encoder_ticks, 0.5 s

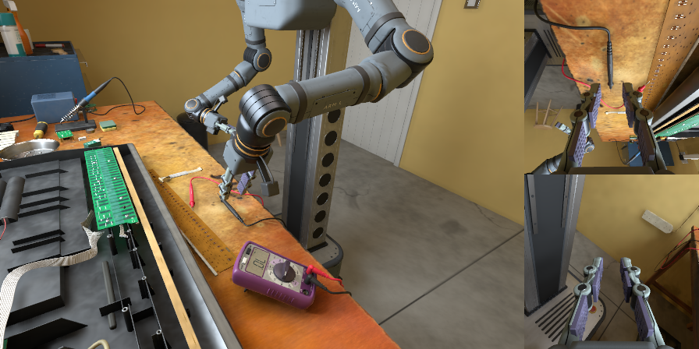R joints -22 8 84 71 -107 -147, 159 -70 770, -45 86 -26, 78 52 35, 24. L joints -10 50 94 78 -81 -89, 390 344 833, 2 -48 -88, 100 4 0, 30. Torso joints 767. Camera 634 858 1178, -46 -75 -48, -86 51 2
1801,2137,3005,2852,831,375,24,1935,2617,3113,2940,1128,1032,30,767

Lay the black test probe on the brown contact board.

1801,2137,3006,2852,832,375,24,1934,2617,3108,2957,1127,1023,30,766
